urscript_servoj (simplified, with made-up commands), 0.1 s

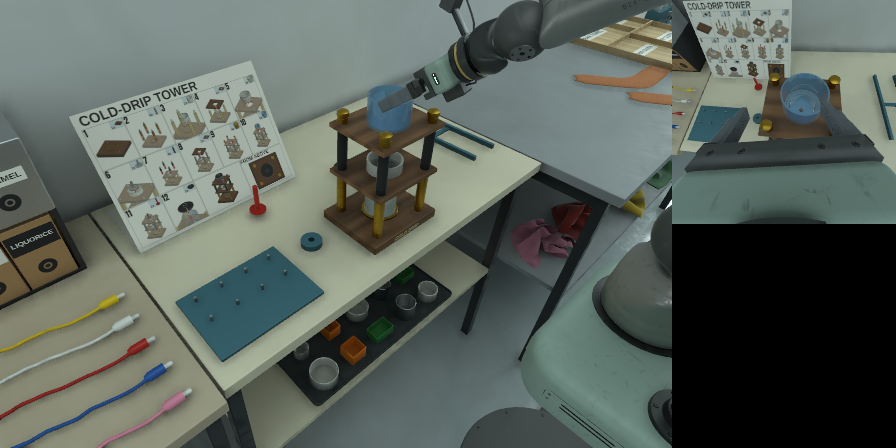R joints -38 -8 -24 131 137 -7 -137, 514 93 338, 76 14 -63, 18 -98 0, 104. Torso joints 519. Base. Camera 28 672 690, 57 -49 -66, -65 -76 1
servoj([-0.6615, -0.1316, -0.4248, 2.2894, 2.3830, -0.1180, -2.3894])
rq_move(14)
set_torso([0.519])
set_base([0.000, 0.000, 0.0000])

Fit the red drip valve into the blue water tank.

servoj([-0.8544, -0.0384, -0.5127, 2.1563, 2.6304, -0.2673, -2.5469])
rq_move(107)
set_base([0.000, 0.000, 0.0001])
